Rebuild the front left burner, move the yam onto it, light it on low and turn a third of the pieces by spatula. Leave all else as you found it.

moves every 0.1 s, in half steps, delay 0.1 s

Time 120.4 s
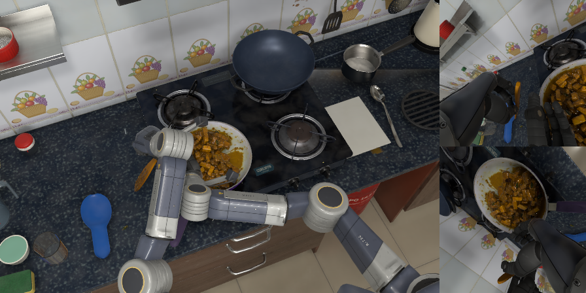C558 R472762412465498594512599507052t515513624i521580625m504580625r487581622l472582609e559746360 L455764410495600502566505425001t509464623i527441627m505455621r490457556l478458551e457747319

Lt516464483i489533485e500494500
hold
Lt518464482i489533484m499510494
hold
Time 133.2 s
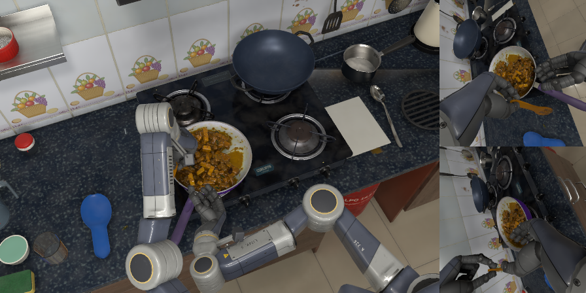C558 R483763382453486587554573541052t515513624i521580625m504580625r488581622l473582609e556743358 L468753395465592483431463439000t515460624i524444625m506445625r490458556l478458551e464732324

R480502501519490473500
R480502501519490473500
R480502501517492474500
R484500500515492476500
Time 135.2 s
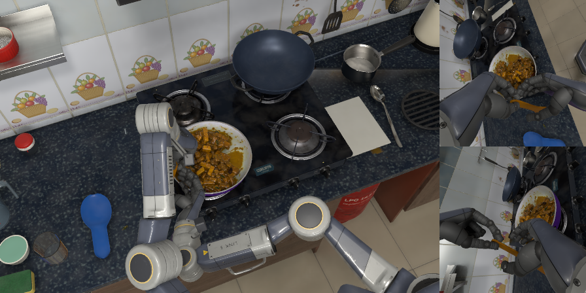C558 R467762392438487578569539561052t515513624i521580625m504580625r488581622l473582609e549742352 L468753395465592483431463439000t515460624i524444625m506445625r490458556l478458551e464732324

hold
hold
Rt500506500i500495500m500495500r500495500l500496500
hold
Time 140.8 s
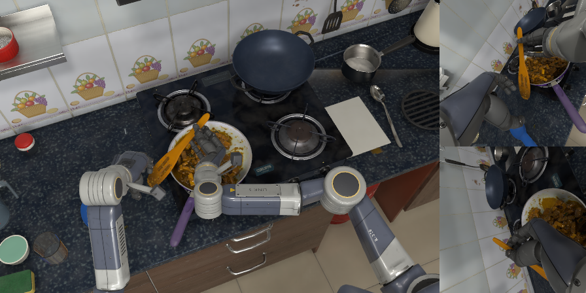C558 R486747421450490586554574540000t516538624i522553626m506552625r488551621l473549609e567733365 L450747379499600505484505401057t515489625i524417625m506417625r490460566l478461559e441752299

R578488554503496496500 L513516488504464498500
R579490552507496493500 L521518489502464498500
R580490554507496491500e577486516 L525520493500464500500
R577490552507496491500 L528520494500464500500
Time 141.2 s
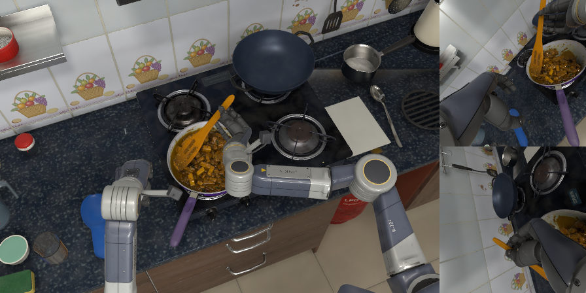C558 R502745433448489584556570544000t516538624i522553626m506552625r488551621l473549609e584732372 L452751377499600509511509401057t515489625i524417625m506417625r490460566l478461559e440758296

R573490551507496491500 L530522498500464500500
R563490548509494489500 L530524498498464500500
R552492544512494486500i497477488r500498499 L530524496498464500500e510500517
R541496537514494486500 L528524494500464500500e510498517
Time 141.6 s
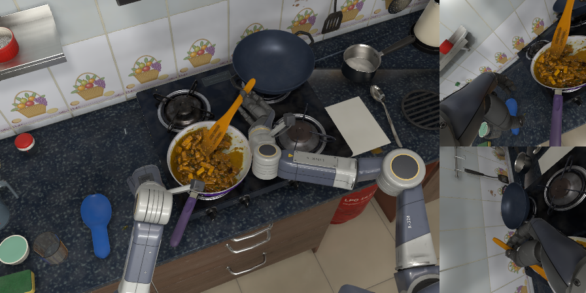C558 R516743444443489582560562550000t516538624i522553626m506552625r488551621l473549609e600729374 L458757377497600507538508408057t515489625i524417625m506417625r490460566l478461559e442761298

R532498532514492484500 L526524495500462500500
R526498527512494484500 L528522494500462500500e513496523
R521498521510496487500 L528522496498464500500e509482521
R514500512509496491500 L528522496498464500500e509474523
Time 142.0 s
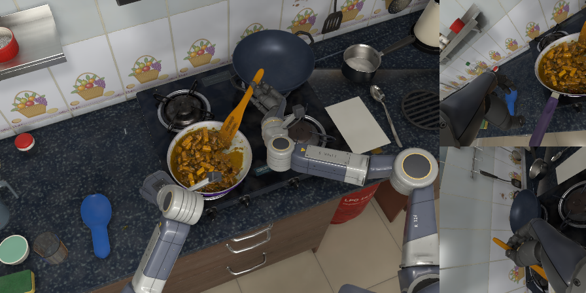C558 R522742452438488578564550559000t516538624i522553626m506552625r488551621l473549609e607729374 L464762376495600507562508422057t515489625i524417625m506417625r490460566l478461559e444760302

R509498505 L528522494500464500500e509474521
L529524494500464500500e513478524
L530530496500464498500e513470524
L528538500500470498500e509460519
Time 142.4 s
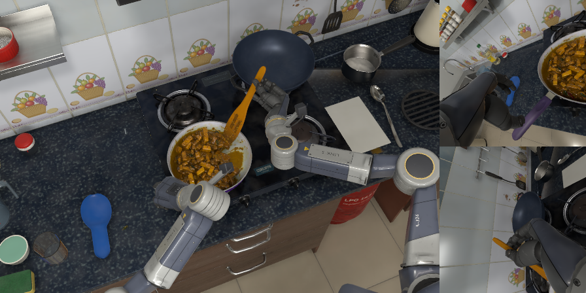C558 R524742453437487576564546561000t516538624i522553626m506552625r488551621l473549609e608728374 L470768376494600505581508442057t515489625i524417625m506417625r490460566l478461559e446755306

L523546505498480500500e504460512
L515546506498488500500e503472508
L508536503e500480502
L504522501e498488498
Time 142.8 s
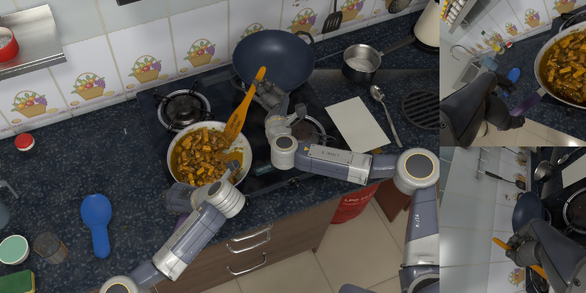C558 R524743453437487576564546561000t516538624i522553626m506552625r488551621l473549609e608729374 L474777377493600503588507453057t515489625i524417625m506417625r490460566l478461559e447748309

hold
L502500498
hold
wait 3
R498498498
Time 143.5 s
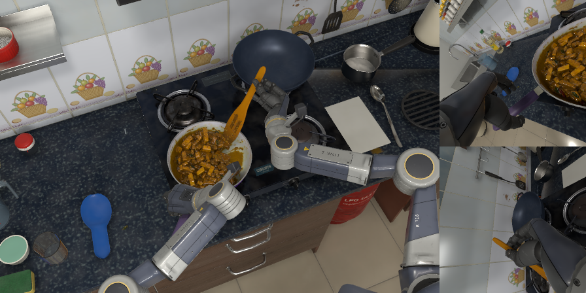C558 R524742453437487576564546561000t516538624i522553626m506552625r488551621l473549609e608728374 L474779377494600503588507453057t515489625i524417625m506417625r490460566l478461559e447746309

hold
R499498496
hold
hold
L500508498e495498495
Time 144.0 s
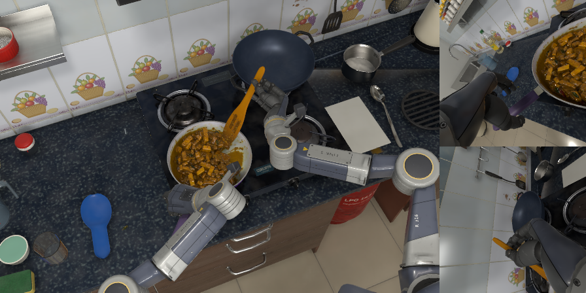C558 R523742453437487576564546561000t516538624i522553626m506552625r488551621l473549609e608729374 L474779377494600503588507453057t515489625i524417625m506417625r490460566l478461559e447746309

L499518496502500500500e495492495
L499524496e495494495
L499526496500502500500e498502496
L498522498e498506496
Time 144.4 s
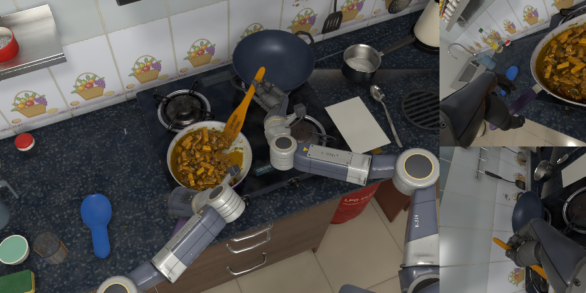C558 R523743453437487576564546561000t516538624i522553626m506552625r488551621l473549609e608729374 L474783377494600503588507453057t515489625i524417625m506417625r490460566l478461559e446745308

L500520498
L500512498
hold
hold
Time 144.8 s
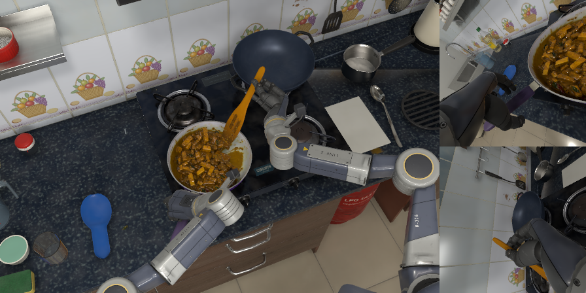C558 R523742453437487576564546561000t516538624i522553626m506552625r488551621l473549609e608728374 L474788377494600503588507452057t515489625i524417625m506417625r490460566l478461559e446747307

R502498498
R502500498 Lt500497500i500505500m500504500
R504514499502500500500 Lt500496500m500505500
R508534503 Lt500496500i500505500m500505500
R513554510497500504500 Lt500496500i500505500m500505500
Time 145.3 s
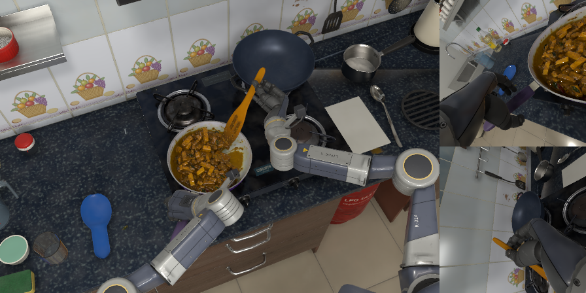C558 R524745453437487576564546561000t516538624i522553626m506552625r488551621l473549609e608729374 L474787377494600503588507452050t515486625i524421625m506421625r490460566l478461559e446747307

R518564512489500511500 Lt500496500i500505500m500505500
R513562506484500516500 Lt500496500i500505500m500505500
R506554499481500521500 Lt500496500i500505500m500505500
R497546492479500523500 Lt500496500i500505500m500505500
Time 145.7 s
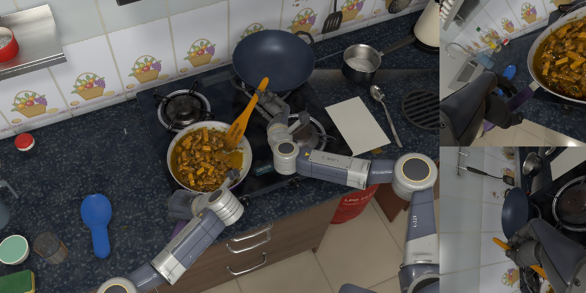C558 R526758456438488578560557557000t516538624i522553626m506552625r488551621l473549609e610737375 L474787377494600503588507452039t516482625i524427625m506427625r490460566l478461559e446747307

R490538485481500521500 Lt499495500i500505500m500505500
R479528477484498516500 Lt499495500i500505500m500505500
R468520468489498511500 Lt500495500i499500500m500505500
R457514461 Lt500494500i500499500m500505500
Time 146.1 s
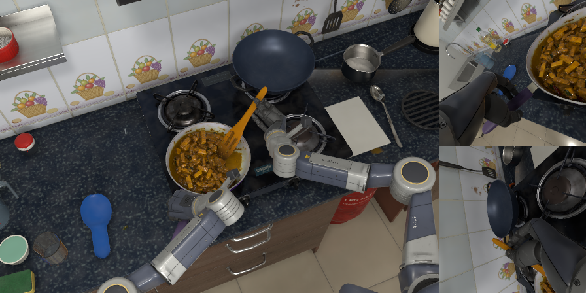C558 R524766453440489579551571548000t516538624i522553626m506552625r487551621l473550609e611742375 L474787377494600503588507452028t515476625i524433625m506433625r490460566l478461559e446747307

R454508458496500502500 Lt500494500i500498500m500505500
R454502454 Lt500494500m501500500
R456500457497498504500 Lt500497500
R474498473489498511500 Lt501491497i500505499m500505498r500500499
